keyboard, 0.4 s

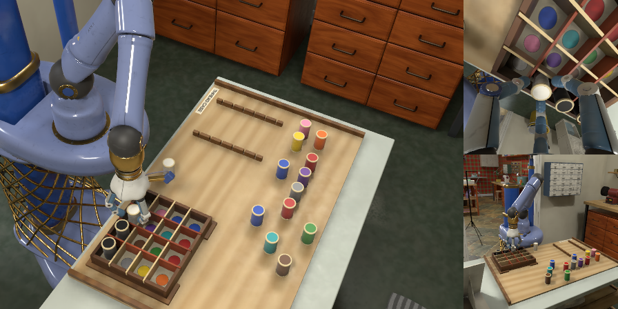R -177 1106 775, -1 100 -1, -34 -1 -94, 42, tips 0 -29 146, 25 14 146, -25 15 146. Base. Camera 1172, 4 75 66, 100 -6 0

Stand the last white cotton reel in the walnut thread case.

> a1 r17 middle -1 0 0
